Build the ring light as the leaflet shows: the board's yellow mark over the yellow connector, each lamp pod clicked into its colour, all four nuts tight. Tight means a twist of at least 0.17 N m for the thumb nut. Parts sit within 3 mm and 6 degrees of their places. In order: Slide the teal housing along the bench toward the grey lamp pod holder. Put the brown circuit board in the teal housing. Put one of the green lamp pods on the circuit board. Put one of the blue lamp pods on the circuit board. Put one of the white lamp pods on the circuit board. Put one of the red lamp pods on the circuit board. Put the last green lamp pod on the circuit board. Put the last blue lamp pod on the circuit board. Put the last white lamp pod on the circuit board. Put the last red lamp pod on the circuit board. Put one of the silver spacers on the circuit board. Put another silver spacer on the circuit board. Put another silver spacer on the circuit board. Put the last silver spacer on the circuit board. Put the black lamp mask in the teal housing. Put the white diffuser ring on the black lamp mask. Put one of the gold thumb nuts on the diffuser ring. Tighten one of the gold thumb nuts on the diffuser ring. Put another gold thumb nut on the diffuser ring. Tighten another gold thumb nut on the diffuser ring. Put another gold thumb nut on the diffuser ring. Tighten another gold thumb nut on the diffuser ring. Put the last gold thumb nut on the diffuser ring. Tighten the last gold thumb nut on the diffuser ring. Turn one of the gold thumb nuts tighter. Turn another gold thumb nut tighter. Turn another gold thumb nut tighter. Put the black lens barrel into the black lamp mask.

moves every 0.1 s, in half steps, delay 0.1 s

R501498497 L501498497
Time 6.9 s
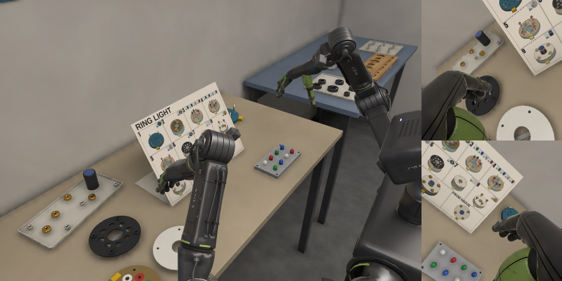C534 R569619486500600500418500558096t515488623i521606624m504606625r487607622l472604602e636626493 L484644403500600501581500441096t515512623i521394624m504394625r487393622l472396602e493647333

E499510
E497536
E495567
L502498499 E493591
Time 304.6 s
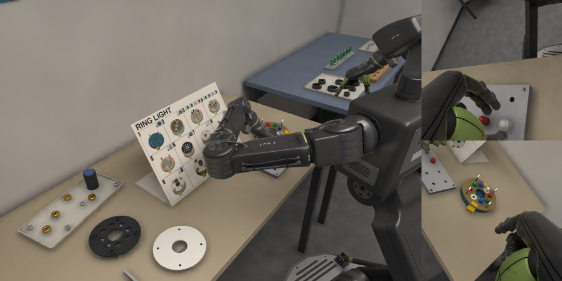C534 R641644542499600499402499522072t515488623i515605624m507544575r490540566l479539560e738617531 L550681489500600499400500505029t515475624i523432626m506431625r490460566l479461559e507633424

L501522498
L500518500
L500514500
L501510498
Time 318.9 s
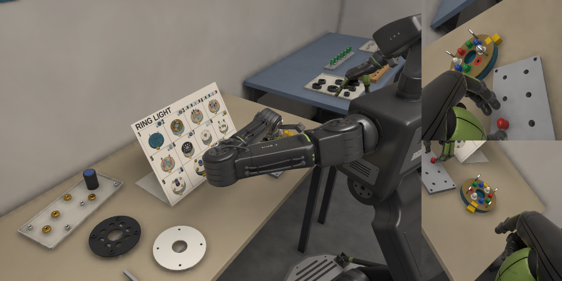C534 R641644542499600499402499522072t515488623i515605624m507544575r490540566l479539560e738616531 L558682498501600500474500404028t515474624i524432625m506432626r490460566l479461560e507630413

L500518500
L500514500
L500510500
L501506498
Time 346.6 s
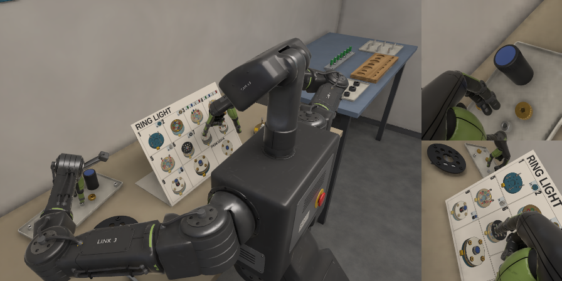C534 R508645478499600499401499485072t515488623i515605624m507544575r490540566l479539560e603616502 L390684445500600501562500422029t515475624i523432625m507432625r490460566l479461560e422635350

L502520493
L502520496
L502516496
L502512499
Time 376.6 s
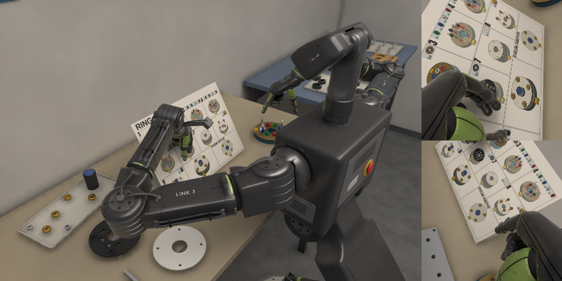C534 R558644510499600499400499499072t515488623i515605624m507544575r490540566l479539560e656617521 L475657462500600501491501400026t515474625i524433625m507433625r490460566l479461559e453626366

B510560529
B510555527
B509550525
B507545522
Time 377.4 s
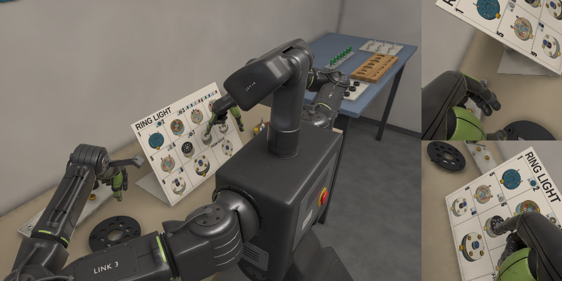C534 R509644478499600499401499485072t515488623i515605624m507544575r490540566l479539560e604617504 L434657418500600501506501400026t515474625i524433625m507433625r490460566l479461559e426626321

hold
hold
hold
hold
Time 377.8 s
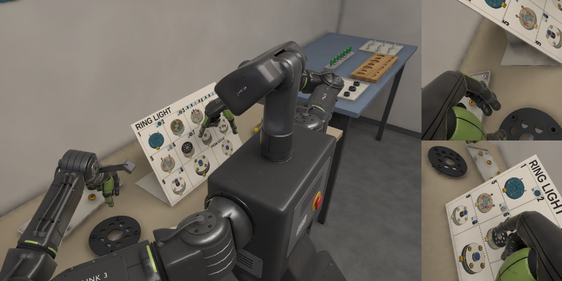C534 R505644476499600499401499483072t515488623i515605624m507544575r490540566l479539560e600617502 L431657414500600501507501400026t515474625i524433625m507433625r490460566l479461559e424626317

hold
hold
hold
hold
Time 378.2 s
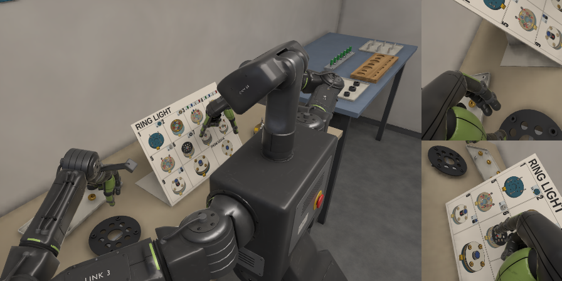C534 R505644476499600499401499483072t515488623i515605624m507544575r490540566l479539560e599617502 L431657415500600501507501400026t515474625i524433625m507433625r490460566l479461559e424626317

hold
hold
hold
hold
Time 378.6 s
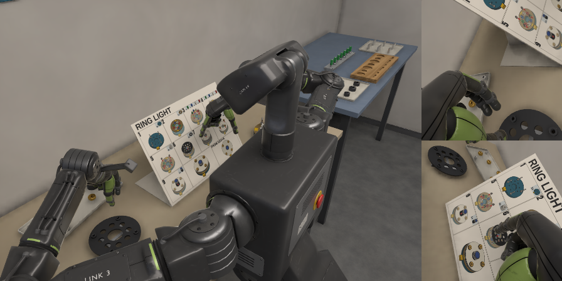C534 R505644476499600499401499483072t515488623i515605624m507544575r490540566l479539560e599617502 L431657415500600501507501400026t515474625i524433625m507433625r490460566l479461559e424626317

L493500497500502500500t500498500i500501500m500501500
L483504500500504500500t501495499i500502500m500502499
L468510500500506500500t500499500i500499500m500501500
L454514501500510500500i500501500
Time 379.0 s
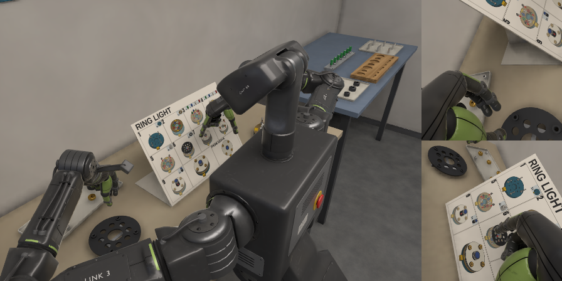C534 R505644476499600499401499483072t515488623i515605624m507544575r490540566l479539560e599617502 L429657415500600500505500400022t515471624i524434625m507434625r490460566l479461559e424626317

L437518501500514500500i500500501
L424522500500516500500i500501500
L418524499500518500500
L418526499501518502500
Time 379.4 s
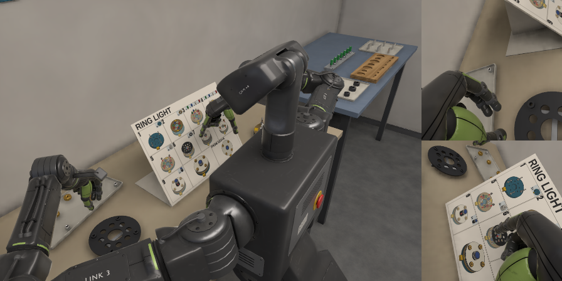C534 R505644476499600499401499483072t515488623i515605624m507544575r490540566l479539560e599617502 L414662415501600500494500400023t515472625i524435626m507434625r490460566l479461559e424628319

L422526501501516502500
L426528503500516500500
L439530504500514500500
L456530504501510502500
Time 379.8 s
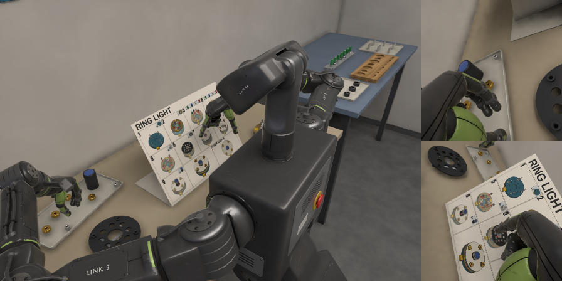C534 R505644476499600499401499483072t515488623i515605624m507544575r490540566l479539560e599617502 L397669416502600500481500402023t515472625i524435625m507434625r490460566l479461559e422632326

L471532504
L479534505
L486536508
L489534508e499506516
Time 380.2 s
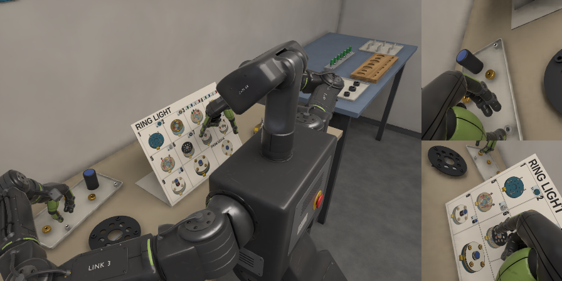C534 R505644476499600499401499483072t515488623i515605624m507544575r490540566l479539560e599617502 L390676417501600501478501402023t515472625i524435625m507434625r490460566l479461559e422635332

L492526506
L495516503
L497508500
hold
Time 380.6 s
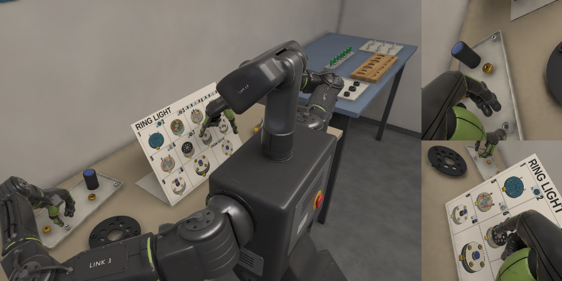C534 R505644476499600499401499483072t515488623i515605624m507544575r490540566l479539560e599617502 L388682419501600501478501402023t515472625i524435625m507434625r490460566l479461559e422636334

L502498499
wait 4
L503498500
hold
hold
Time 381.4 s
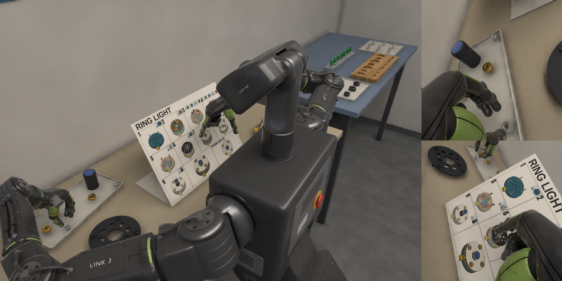C534 R505644476499600499401499483072t515488623i515605624m507544575r490540566l479539560e599617502 L388682419501600501479501402023t515472625i524435625m507434625r490460566l479461559e422636335

hold
L500502497
L501508494
L503514493
L503518493
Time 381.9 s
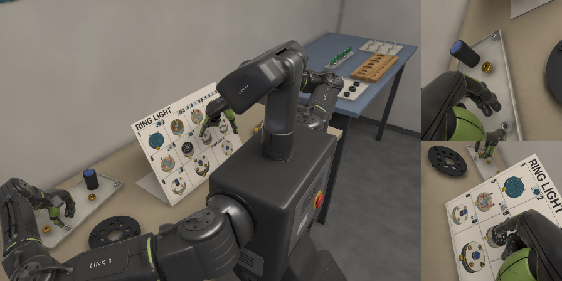C534 R505644476499600499401499483072t515488623i515605624m507544575r490540566l479539560e599617502 L388683419501600501479501402023t515472625i524435625m507434625r490460566l479461559e422637334

L499518496
L499516498
L502512499
L502508499
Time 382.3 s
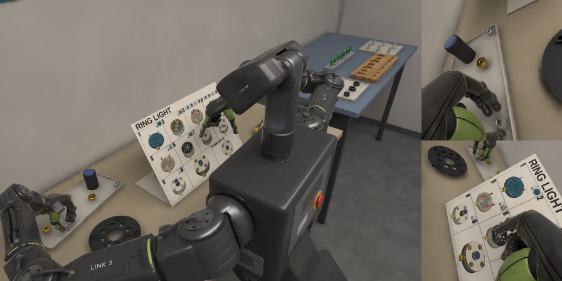C534 R505644476499600499401499483072t515488623i515605624m507544575r490540566l479539560e599617502 L388688418501600501479501402023t515472625i524435625m507434625r490460566l479461559e422639334

L499504498
hold
hold
hold
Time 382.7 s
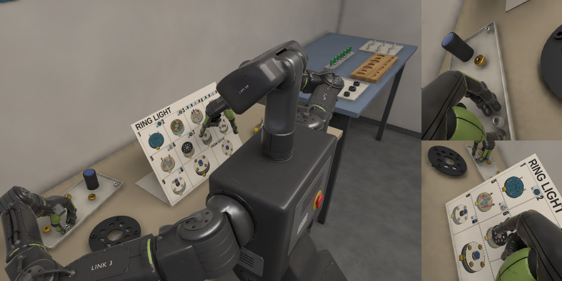C534 R505644476499600499401499483072t515488623i515605624m507544575r490540566l479539560e599617502 L388689418501600501479501402023t515472625i524435625m507434625r490460566l479461559e423640334

Lt500494500i500505500m500505500
hold
Li500505500m500505500
Lt500495500i500505500m500505500
Lt500495500i500505500m500505500
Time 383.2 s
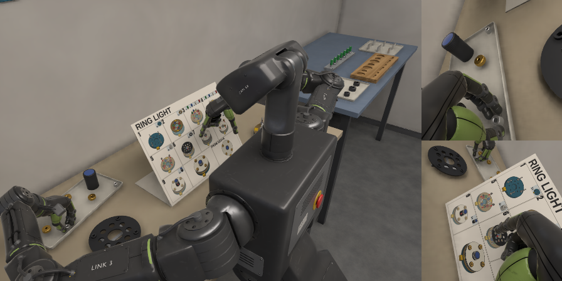C534 R505644476499600499401499483072t515488623i515605624m507544575r490540566l479539560e599617502 L388689418501600501479501402012t515467625i524440625m507439625r490460566l479461559e423640334

Lt500495500i500505500m500506500
Lt500497499i500501499m499502499
Lt501493497i499502499m499503498r500500499l500500499
Lt501491497i499503499r500500497l501500497
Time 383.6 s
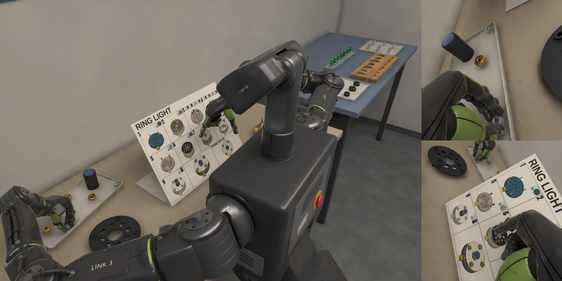C534 R505644476499600499401499483072t515488623i515605624m507544575r490540566l479539560e599617502 L388689418501600501479501402008t515465625i524443625m506442626r490460566l479461559e423639334

Li499505499m500503499
Li499506498m500503499r500500497l501499497
Lr500500497l500500498
Ll500500498
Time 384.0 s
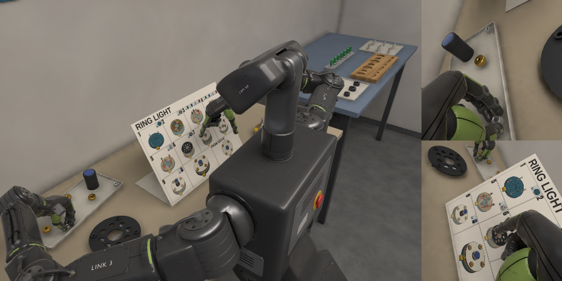C534 R505644476499600499401499483072t515488623i515605624m507544575r490540566l479539560e599617502 L388689418501600501479501402006t514464624i524443626m506443625r490460562l479461556e423639334

L502498499t501494498i499504499m500502499r500500497l500500498
Lt501495499i499503499r500499498l500499499
hold
L502494499l500499500
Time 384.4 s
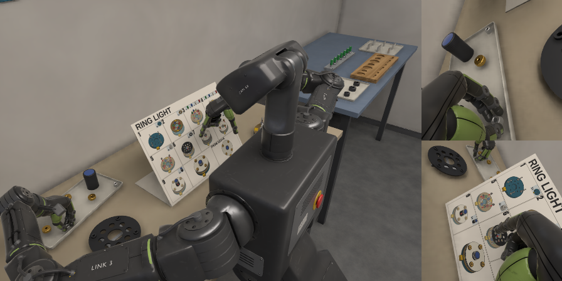C534 R505644476499600499401499483072t515488623i515605624m507544575r490540566l479539560e599617502 L388689418501600501479501402006t514464624i524443626m506443625r490459559l479460554e423639334

L502488499
L502482499
L502480499
L502478499
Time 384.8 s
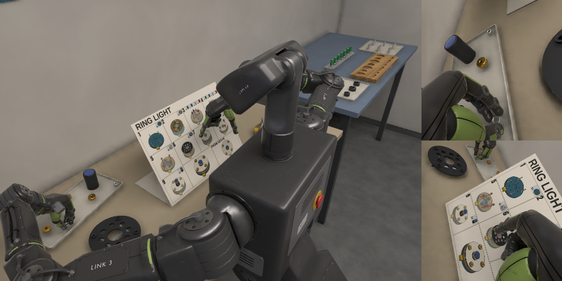C534 R505644476499600499401499483072t515488623i515605624m507544575r490540566l479539560e599617502 L388687418501600501479501402006t514464625i524443626m506443625r490459559l479460554e422639334

L504476495
L505468489
L508458484
L513450481
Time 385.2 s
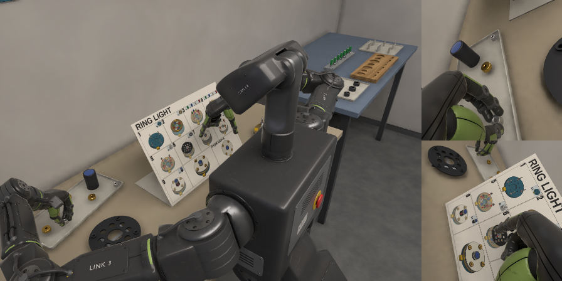C534 R505644476499600499401499483072t515488623i515605624m507544575r490540566l479539560e599617502 L389681417501600501479501402006t514464625i524443626m506443625r490459559l479460554e422637333

L518446480
L526446482
L537450483499498498500e502476469
L554458486499494498500
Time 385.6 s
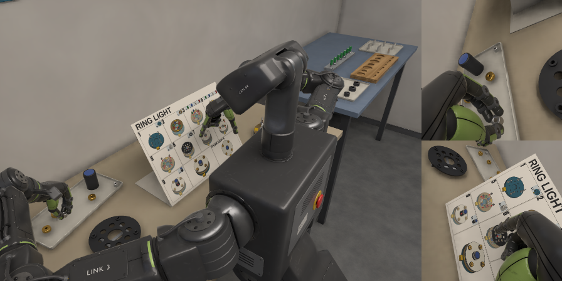C534 R505644476499600499401499483072t515488623i515605624m507544575r490540566l479539560e599617502 L394670413500600501479501402006t514464625i524443626m506443625r490459559l479460554e422633327

L569464493500490500500
L578468499500488500500t502494498i499504498
L580474502500488500500t502493498i499505498
L580478502500488500500r500499499
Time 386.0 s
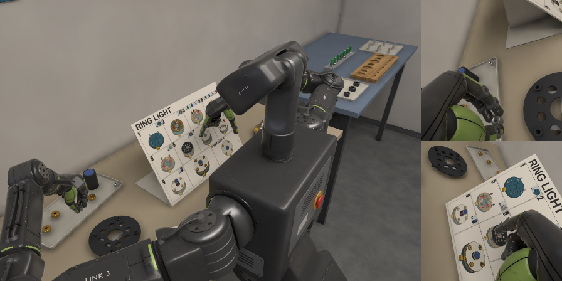C534 R505644476499600499401499483072t515488623i515605624m507544575r490540566l479539560e599617502 L409662412500600500487500401006t514464625i524443625m506443625r490459559l479460554e424629319

L579478501500488500500t502492498l500499499
L573478500499490498500
L563480499499490498500r499499499
L547484501500492500500
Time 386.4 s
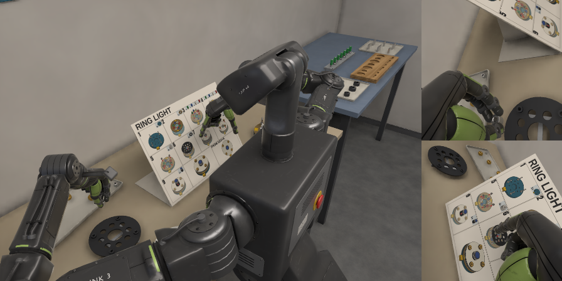C534 R505644476499600499401499483072t515488623i515605624m507544575r490540566l479539560e599617502 L425658413500600500495500400006t515463624i524443625m506443625r490458558l478459553e425627316

L530490501502496499500
L517496500t502494498
Lt501495499i499504499m500501500
L503498498r500501501l501501501
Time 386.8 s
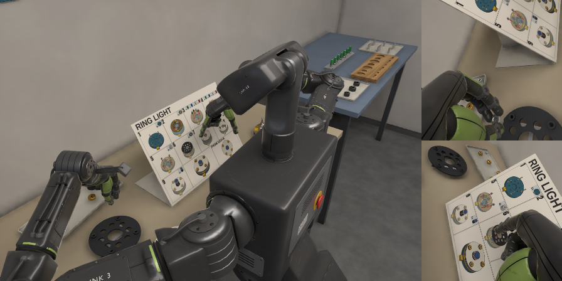C534 R505644476499600499401499483072t515488623i515605624m507544575r490540566l479539560e599617502 L431656413500600500498500400006t515464624i524443625m506443625r490457558l478459553e425626316

hold
Lm500502499
B500499499
B499494497
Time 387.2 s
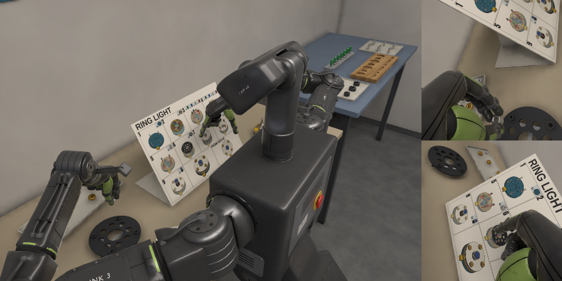C534 R505644476499600499401499483072t515488623i515605624m507544575r490540566l479539560e599617502 L431656413501600500498500400006t515464625i524443625m506443626r490458559l479460554e425626316

B497487494
B496479490
B494471485
L506496505498500501500 B493463482
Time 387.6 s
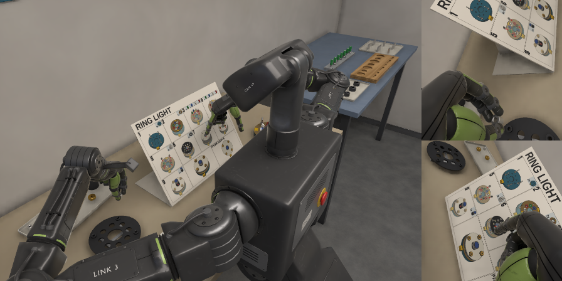C534 R512644481499600499401499486072t515488623i515605624m507544575r490540566l479539560e605617505 L436657420501600501496501400006t514464625i524443625m506443625r490458559l479460554e427626321

B492457479
B490452476
B489448473
B488444472
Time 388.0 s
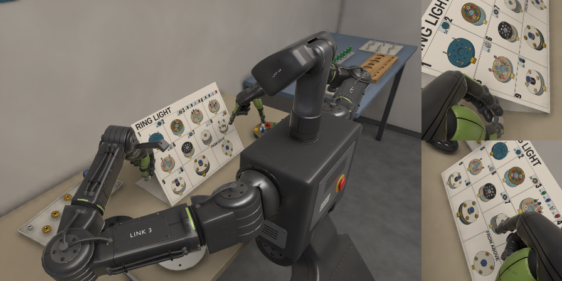C534 R534645497499600499400499493072t515488623i515605624m507544575r490540566l479539560e627617513 L454656441501600500489500401006t514464625i524443625m506443625r490458559l479460554e437626342

B487441470
B486438469
B486436468
B486436468
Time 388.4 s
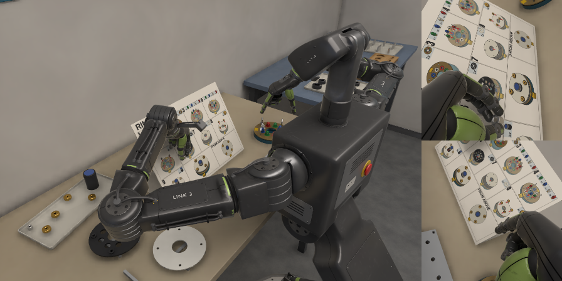C534 R565644514499600499400499502072t515488623i515605624m507544575r490540566l479539560e659617522 L481656466501600500480500402006t515464625i524443625m506443625r490458559l479460554e454626368

B487437468
B487439469
B488442471
B488445472
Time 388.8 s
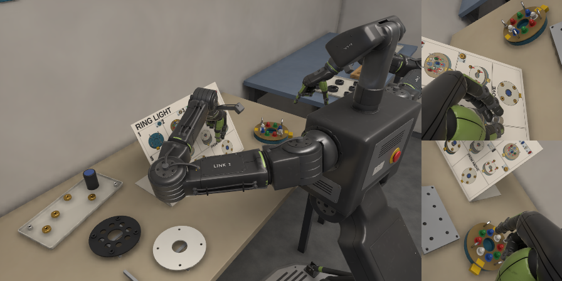C534 R600645530499600499401499512072t515488623i515605624m507544575r490540566l479539560e693617528 L511656490500600500470500405006t515464625i524443625m506443625r490458559l479460554e475626396

B489450474
B491455477
B492461481
B493467484
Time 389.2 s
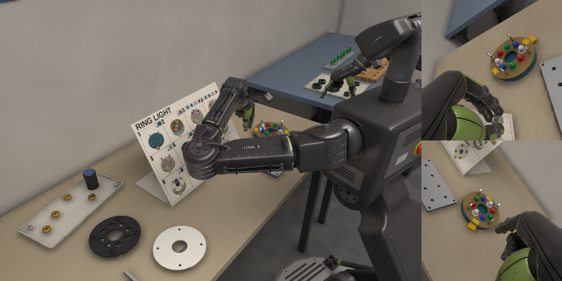C534 R627644540498600499402499519072t515488623i515605624m507544575r490540566l479539560e722617531 L536656507500600500463500407006t515464625i524443625m506443625r490458559l479460554e493626416

B495474487
B497482491
B498490495
hold
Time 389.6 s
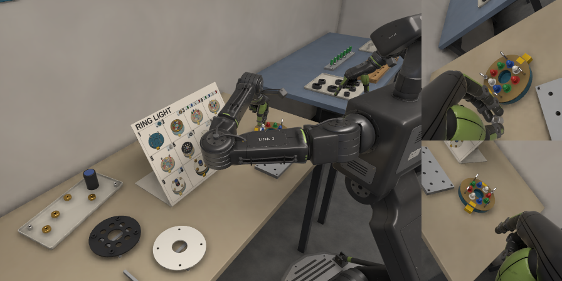C534 R641645543498600499403499523072t515488623i515605624m507544575r490540566l479539560e736617532 L548656514500600500460500408006t515464625i524443625m506443625r490458559l479460554e504626426

hold
hold
hold
hold
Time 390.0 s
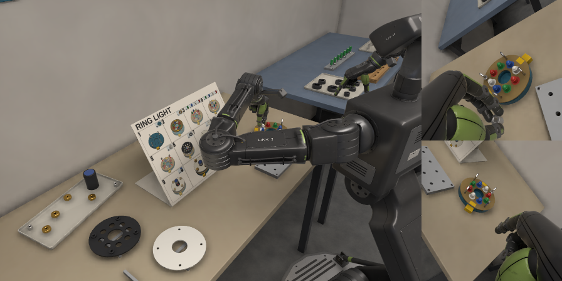C534 R640644543499600499403499523072t515488623i515605624m507544575r490540566l479539560e738617532 L547656514501600500460500408006t514464625i524443625m506443625r490458559l479460554e504626426

hold
hold
hold
hold
Lt502494498r500500501
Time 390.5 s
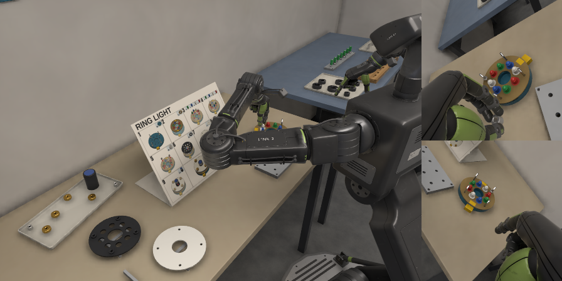C534 R641644543499600499403499523072t515488623i515605624m507544575r490540566l479539560e738617531 L548656514500600500460500409006t515464625i524443625m506443625r490458559l479460554e504626427

hold
hold
hold
hold
